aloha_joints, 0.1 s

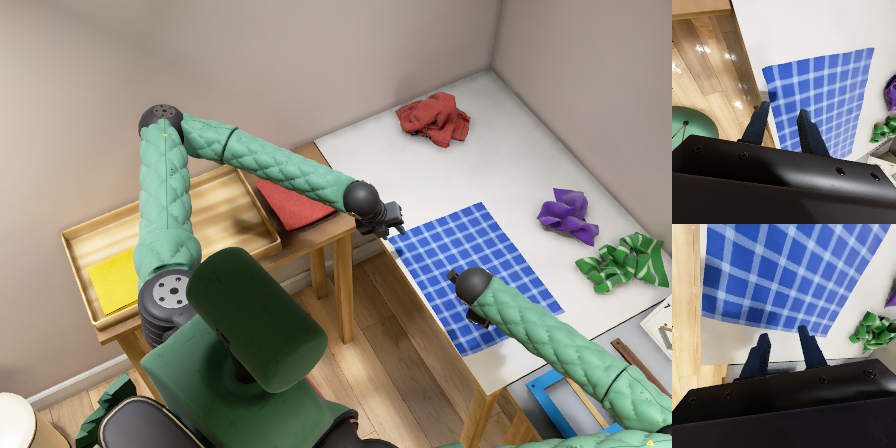R joints 85 44 -102 127 54 -85 -14, 651 -134 104, 38 -11 -92, 91 22 35, 38. L joints 80 58 -97 127 -124 64 -57, 672 196 97, 39 -18 -90, 64 -65 40, 38. Torso joints 690. Base. Camera -155 -438 1620, 40 41 -82, 68 -74 -4
[1.394, 1.013, -1.695, 2.212, -2.168, 1.113, -0.994, 0.34, 1.487, 0.775, -1.786, 2.224, 0.943, -1.480, -0.239, 0.34, 0.690, 0.000, 0.000, 0.000]

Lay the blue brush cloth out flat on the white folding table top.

[1.432, 0.975, -1.707, 2.201, -2.098, 1.177, -1.088, 0.37, 1.517, 0.767, -1.777, 2.159, 1.053, -1.450, -0.420, 0.37, 0.690, 0.000, 0.000, 0.000]
